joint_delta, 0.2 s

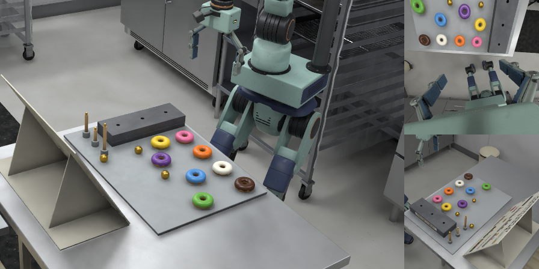R joints -9 4 -6 105 0 71 3, 429 27 257, 1 0 -100, 0 -100 0, 138. Torso joints 343. Base. Camera 1927 941 1098, -72 -45 -52, -57 81 9

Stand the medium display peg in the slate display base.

R500500500500500501500500 B534500500
